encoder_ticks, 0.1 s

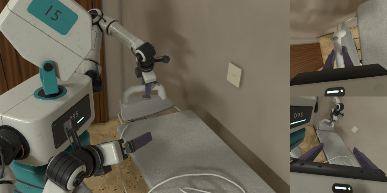R joints 51 38 -9 122 -69 84 -40, 364 -68 1132, 5 93 -36, 90 11 42, 128. L joints 32 131 -23 138 -76 96 66, 192 496 990, -17 45 -88, 62 -64 -45, 29. Torso joints 280. Camera 684 -701 1669, -34 81 -49, 92 39 0
2632,2475,1949,3436,1266,3008,1588,128,2413,3539,1783,3613,1187,3140,2801,29,280

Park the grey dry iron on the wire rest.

2631,2475,1949,3435,1266,3008,1587,128,2405,3533,1776,3625,1174,3130,2820,19,280
